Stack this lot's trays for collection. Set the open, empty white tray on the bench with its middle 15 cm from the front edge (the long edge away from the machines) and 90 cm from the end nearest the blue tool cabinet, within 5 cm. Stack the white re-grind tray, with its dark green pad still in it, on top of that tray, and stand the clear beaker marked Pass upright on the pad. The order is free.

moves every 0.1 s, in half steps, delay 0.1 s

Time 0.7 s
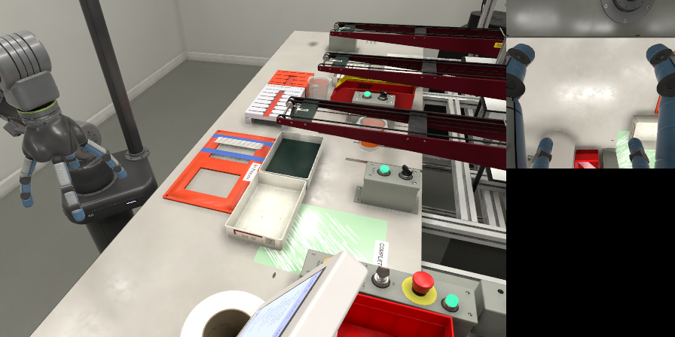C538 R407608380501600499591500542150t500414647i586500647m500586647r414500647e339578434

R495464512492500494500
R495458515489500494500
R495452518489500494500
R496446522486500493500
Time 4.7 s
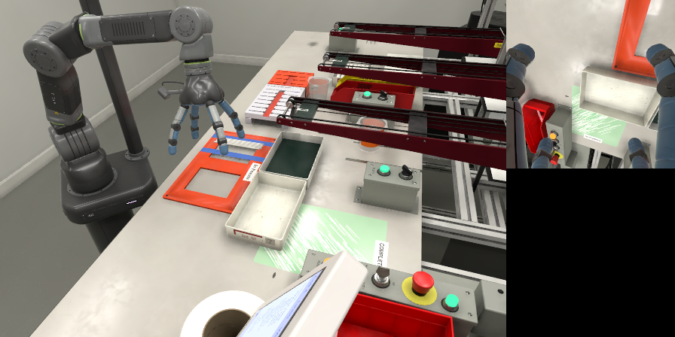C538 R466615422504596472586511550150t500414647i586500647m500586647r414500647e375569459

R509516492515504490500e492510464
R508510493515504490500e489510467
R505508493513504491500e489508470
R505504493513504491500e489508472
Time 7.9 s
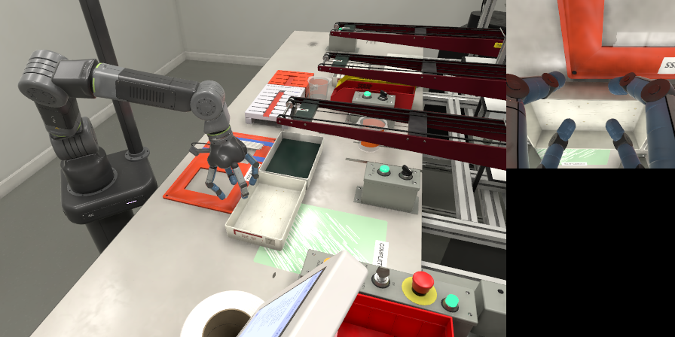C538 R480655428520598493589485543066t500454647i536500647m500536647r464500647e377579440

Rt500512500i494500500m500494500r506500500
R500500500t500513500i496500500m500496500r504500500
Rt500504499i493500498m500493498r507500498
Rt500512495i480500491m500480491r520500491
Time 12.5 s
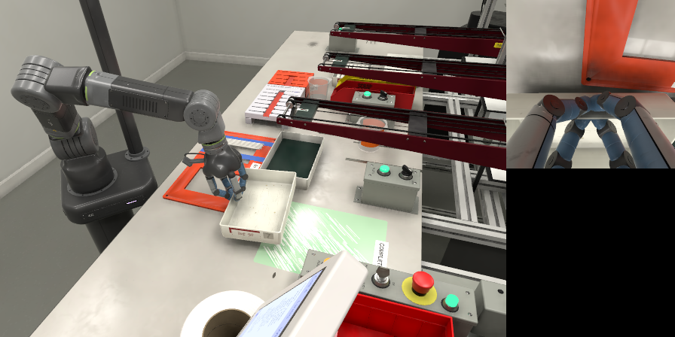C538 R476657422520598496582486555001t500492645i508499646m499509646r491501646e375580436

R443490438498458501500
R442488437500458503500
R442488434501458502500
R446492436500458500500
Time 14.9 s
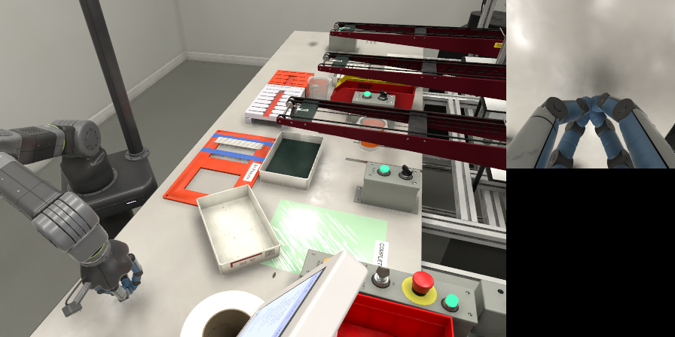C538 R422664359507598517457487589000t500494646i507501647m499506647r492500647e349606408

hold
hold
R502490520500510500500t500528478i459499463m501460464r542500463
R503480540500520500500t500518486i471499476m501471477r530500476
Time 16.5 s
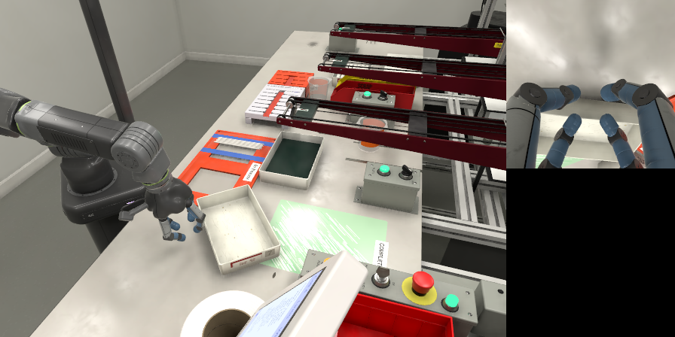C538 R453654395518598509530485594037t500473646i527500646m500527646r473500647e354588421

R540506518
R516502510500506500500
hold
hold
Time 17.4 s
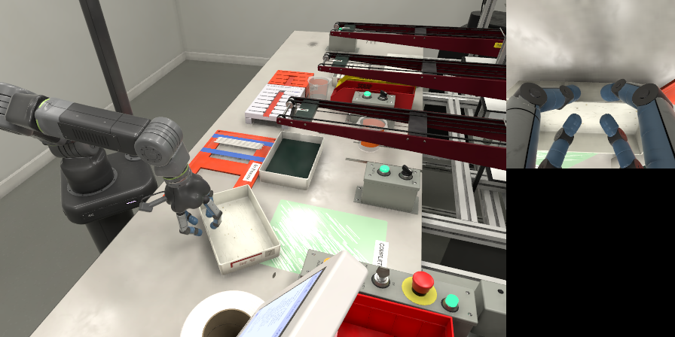C538 R460656398519598508539485591037t500473646i527500646m500527646r473500647e361588422

R501538502
R500526500
hold
hold
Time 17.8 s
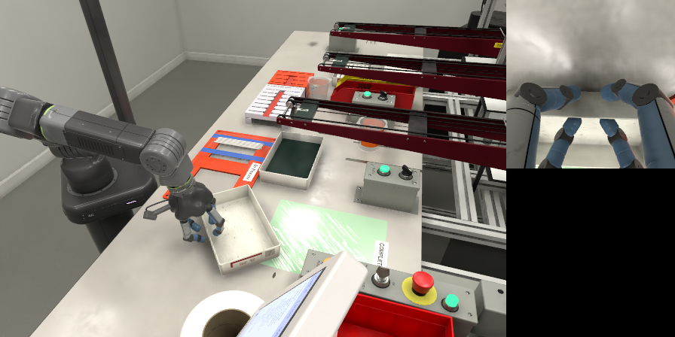C538 R460662398519598508538485591037t500473646i527500646m500527646r473500647e362590421

hold
R500500500t500502500i498500500m500498500r503500500
Rt500505500i496500500m500495500r505500500
Rr505500500
Rt500505500i496500500m500495500r505500500
Rt500504500i496500500m500495500r505500500
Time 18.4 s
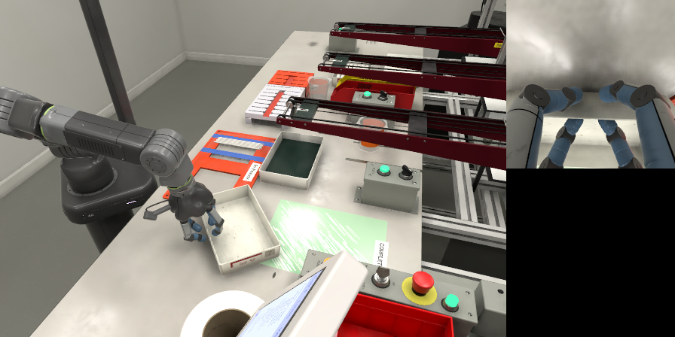C538 R460662399519598508538485591030t500477646i524500646m500523647r477500647e362590421

Rt500504500i496500500m500495500r505500500
Rt500504500i496500500m500495500r505500500
Rt500504500i496500500m500495500r506500500
Rt500505500i496500500m500495500r506500500
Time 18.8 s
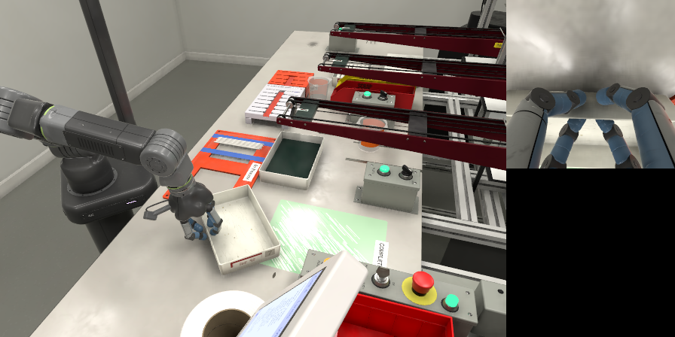C538 R460662399519598508538485591019t500483646i520500646m500518647r483500647e362590421

Rt500505500i496500500m500495500r506500500
Rt500505500i495500500m500494499r506500499
Rt500505500i495500500m500494499r506500499
Rt500499500i495500500m500499500r501500499
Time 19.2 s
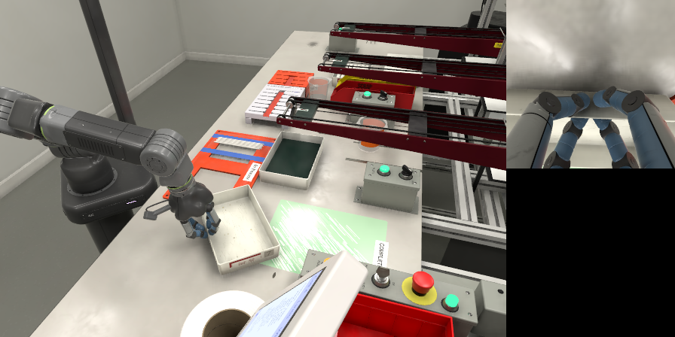C538 R460662399519598508538485591009t500488647i515500647m500513647r488500647e362590421

Ri495500500
Rt500499499i495500500
Rt500508497i492500496m500490495r511500495
Rt500519490i477501484m501474484r527500484
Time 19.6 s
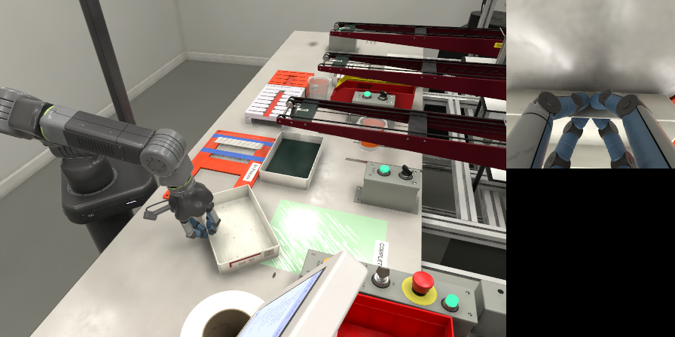C538 R460662399519598508538485591009t500487647i511499647m499512647r488500647e362590421

Rt500527482i465501470m501463470r538499470
R500498500t500528479i463501466m501461466r540499465
R500488500
R500476500t500526480i464501468r538498466
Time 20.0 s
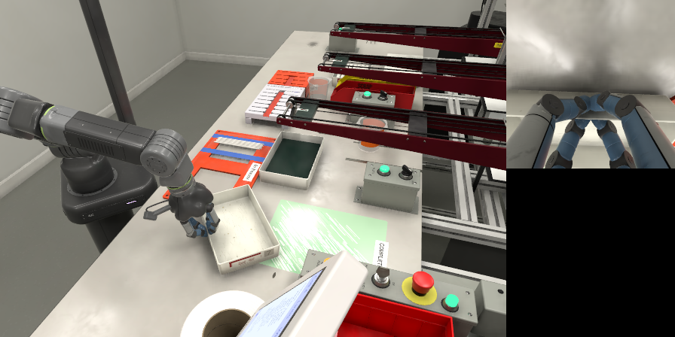C538 R460663399519598508538485591001t500492645i508499645m499509646r492501646e362590421

R500470500
R500472500i465502469
R500482500
hold
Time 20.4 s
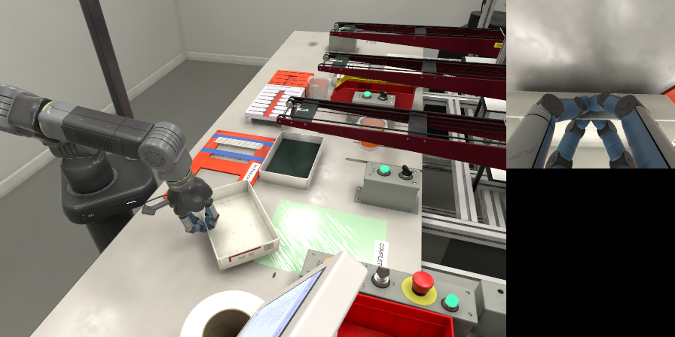C538 R460658399519598508539485591001t500492645i508499645m499509646r492501646e362589422

R500498500
hold
R500498500500500497500
hold
hold
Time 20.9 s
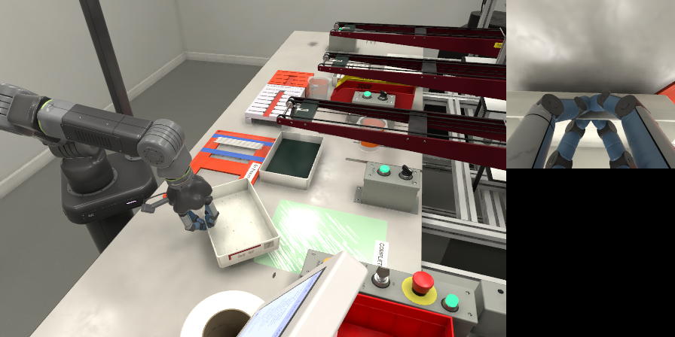C538 R460657399519598508538485591001t500492645i508499645m499509646r492501646e362588422

R490498485500490500500
R475496469497480500500
R456494450497470500500
R447492443497464500500
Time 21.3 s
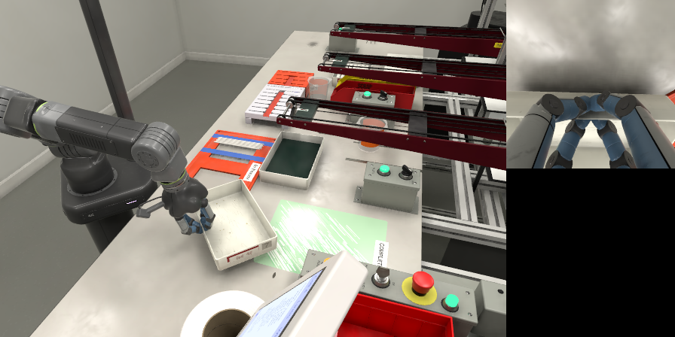C538 R457657395519598508531486594001t500492645i508499645m499509646r492501646e360589421

R439494436499462498500t500525481i465503470m502462467e463526474
R437496438499460498500
R437496438499458498500
R440498438497458500500
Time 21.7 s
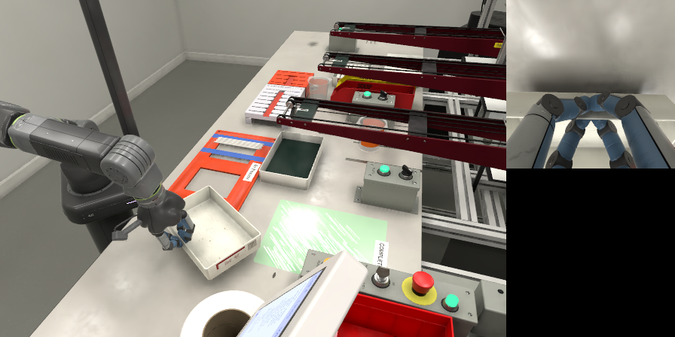C538 R446656384517598511506487599001t500492645i508499645m499509646r492501646e354593417

R440498435497458500500
R440498435500460500500
R440500435500458500500
R439504436500460500500
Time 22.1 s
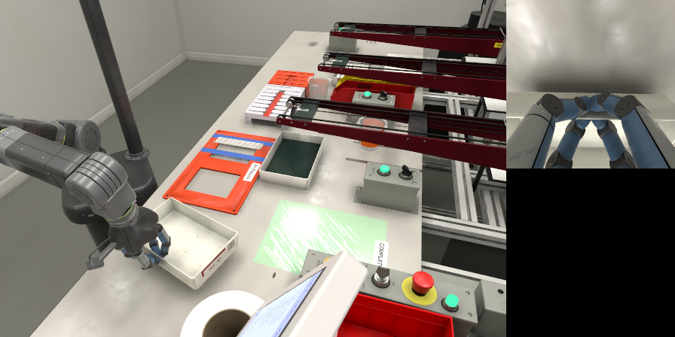C538 R435655372513598514480489597001t500492645i508499645m499509646r492502646e350598413

R439516439500462500500i466504470m502462466r539497465
R444528445500468500500
R464538465500478500500
R481540485500488500500
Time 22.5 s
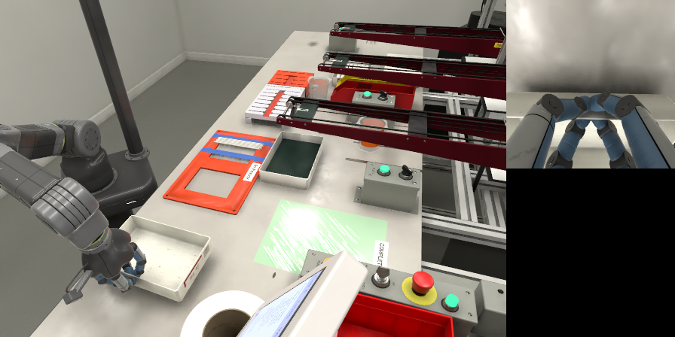C538 R424659361509598517458489590001t500492645i508499645m499509646r492501646e349603410

R495528497
hold
hold
hold
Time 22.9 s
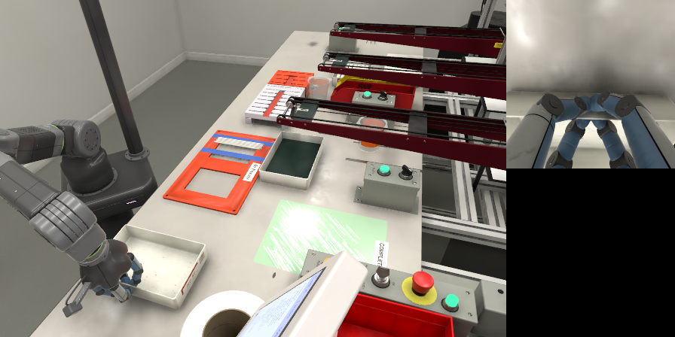C538 R422664360509598517455489588001t500492645i508499645m499509646r492501646e347606409

R501500502t500514491i481503487m502478486r522498485
Rt500499500i499500500m500499500r501500500
Ri501500500m500501500r499500500
R500500500t500499500i501500500m500501500r499500500
Rt500499499i502500499m500501499r499500499
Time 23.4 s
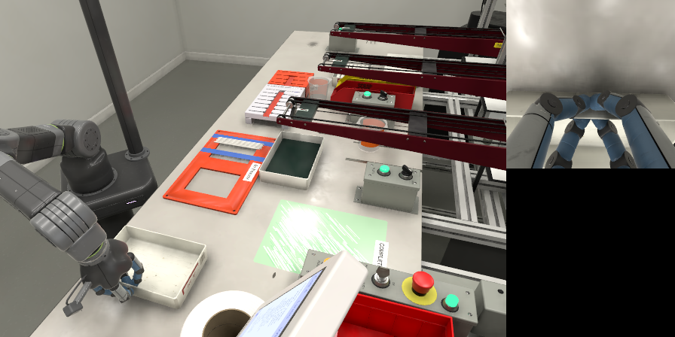C538 R422663360509598517455489588006t500489646i510499646m499512647r489502647e347606409

Rt500498499i502500499m500502499r499500499
Rt500491500i509501500m501508499r490499499
Rt500483501i514501501m501513500r482498499
Rt500486501i514501501m501512501r484498500
Rt500493501r492499501
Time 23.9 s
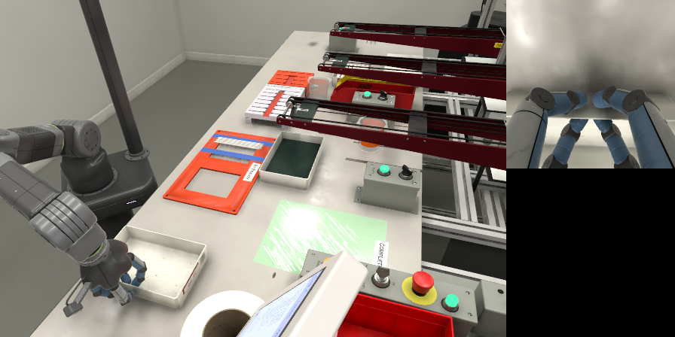C538 R422664360509598517455489588023t500480646i518500646m499518646r481501646e347606408

Rm500504500
Rm500502500
hold
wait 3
R500488500
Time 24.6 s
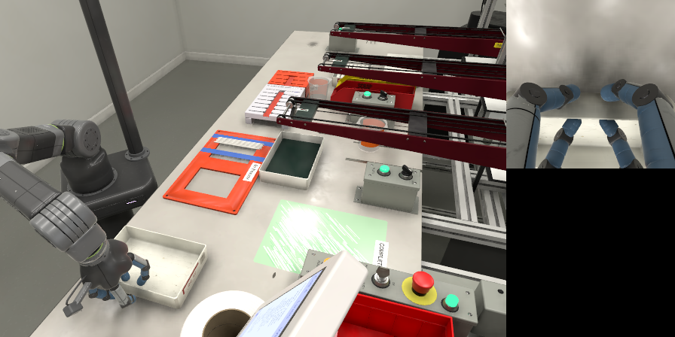C538 R422664360509598517455489588038t500473647i527500646m500527646r473500646e347606408

R500466500
R509450516
R526450541497500497500
R545464570495500497500
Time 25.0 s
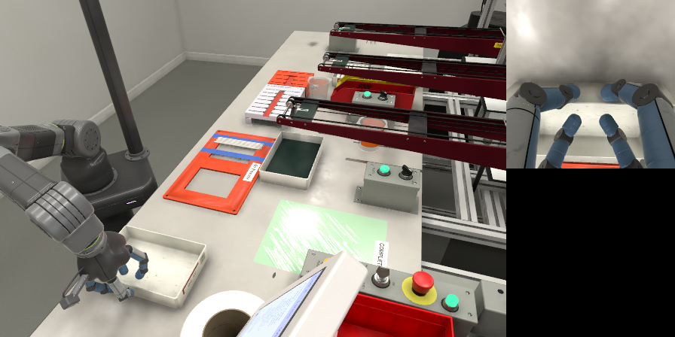C538 R423657361509598517455489588038t500473647i527500646m500527646r473500646e348604409

R557478589493502495500
R564486601493502495500e493468522
R564490603495502494500
R566492602493500492500
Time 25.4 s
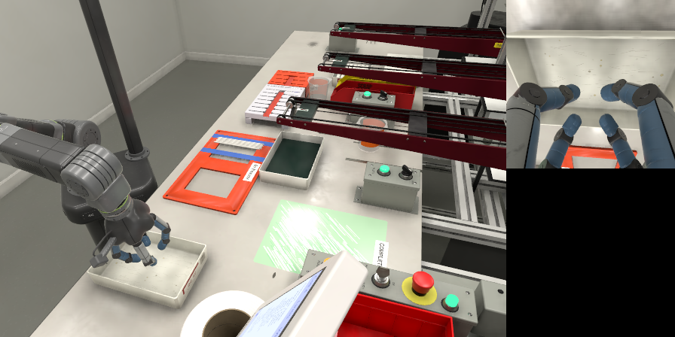C538 R434653378512599512455494589038t500473647i527500646m500527646r473500646e347597414

R566494602493500492500
R567494604492500494500
R568496608493502495500
R569496609493502495500
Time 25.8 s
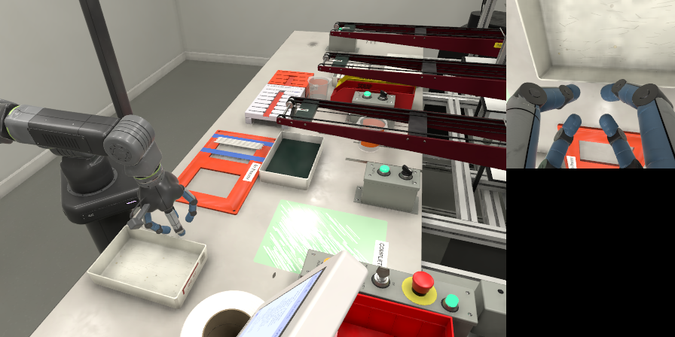C538 R447652397516598507455501589038t500473647i527500646m500527646r473500646e349591418

R568496605493502492500
R565494605493500492500
R564492606493500492500
R564492612493500495500
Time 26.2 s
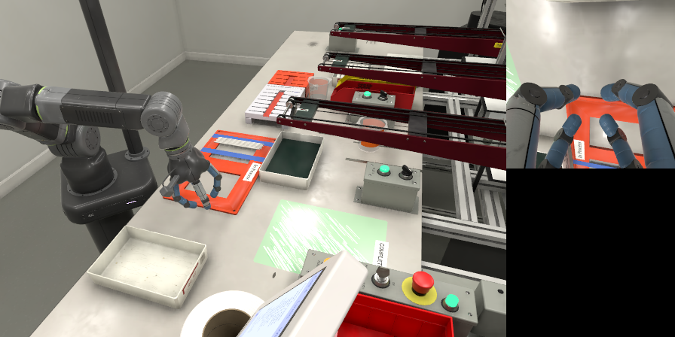C538 R460651417520598503456506590038t500473647i527500646m500527646r473500646e355586424

R564494612493502495500
R564496612495500494500
R564498609493500492500
R565502608493500492500
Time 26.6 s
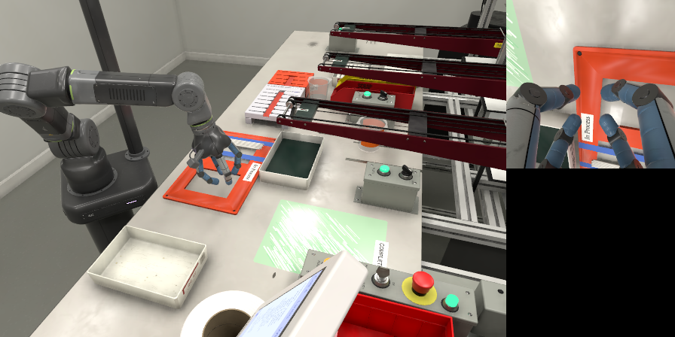C538 R472650438523597498457512590038t500473647i527500646m500527646r473500646e365581430

R565510605493502495500e572500533
R566516602493502495500
R566518602495500494500
R564516603495500494500
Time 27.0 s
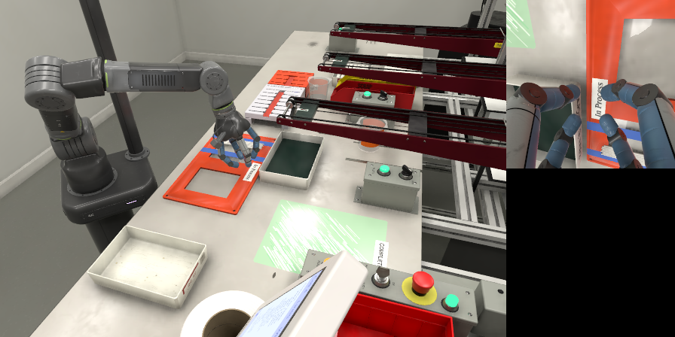C538 R484652457526596494458517589038t500473647i527500646m500527646r473500646e378581437

R565516605496500495500
R560516599496500495500
R549516580496500495500
R531510553
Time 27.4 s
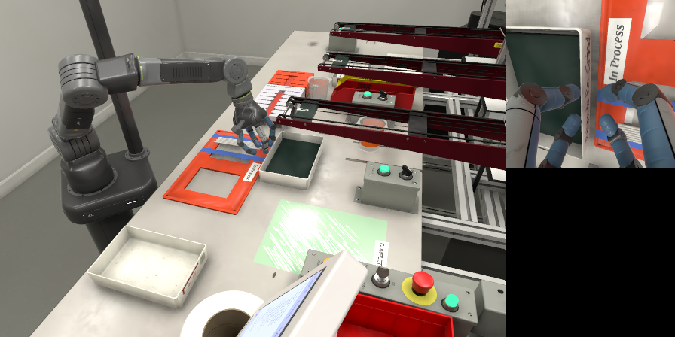C538 R496655476528595491459521589038t500473647i527500646m500527646r473500646e393584445

R517506525
hold
hold
hold
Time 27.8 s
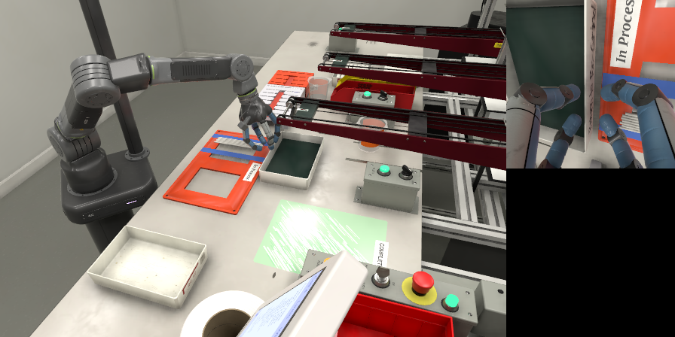C538 R499656481529595490459522589038t500473647i527500646m500527646r473500646e398586449

R506508495
R513518491
R513530491
R507534496
R502524499
